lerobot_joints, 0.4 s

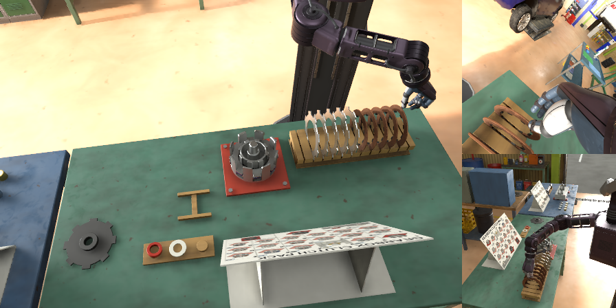R joints 76 -6 -93 75 91 -60 -31, 398 209 178, 5 -15 -99, -31 94 -16, 11, tips 12 28 104, 20 51 106, 5 51 105, -9 34 56, -18 33 50. Torso joints 802. Base. Camera 1153 -117 912, -56 -17 -81, -20 98 -6
{"j1.pos": 76.2, "j2.pos": -5.5, "j3.pos": -93.0, "j4.pos": 75.3, "j5.pos": 91.0, "j6.pos": -60.4, "j7.pos": -30.8, "grip.pos": 13, "thumb_x.pos": 12.1, "thumb_y.pos": 27.9, "thumb_z.pos": 104.5, "index_x.pos": 20.3, "index_y.pos": 51.4, "index_z.pos": 105.6, "middle_x.pos": 4.9, "middle_y.pos": 50.7, "middle_z.pos": 105.1, "ring_x.pos": -8.5, "ring_y.pos": 33.9, "ring_z.pos": 55.6, "little_x.pos": -18.1, "little_y.pos": 32.7, "little_z.pos": 49.9, "t1.pos": 802.3, "forward.pos": 0.0, "left.pos": 0.0, "turn_left.pos": 0.0}

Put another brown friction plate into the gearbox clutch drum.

{"j1.pos": 72.5, "j2.pos": -5.9, "j3.pos": -93.5, "j4.pos": 72.8, "j5.pos": 88.5, "j6.pos": -59.3, "j7.pos": -32.9, "grip.pos": 0, "thumb_x.pos": 13.1, "thumb_y.pos": 33.9, "thumb_z.pos": 104.5, "index_x.pos": 20.3, "index_y.pos": 45.4, "index_z.pos": 105.6, "middle_x.pos": 4.9, "middle_y.pos": 45.7, "middle_z.pos": 105.1, "ring_x.pos": -8.6, "ring_y.pos": 33.9, "ring_z.pos": 55.8, "little_x.pos": -17.5, "little_y.pos": 32.8, "little_z.pos": 49.3, "t1.pos": 802.7, "forward.pos": 0.1, "left.pos": -0.1, "turn_left.pos": 0.0}
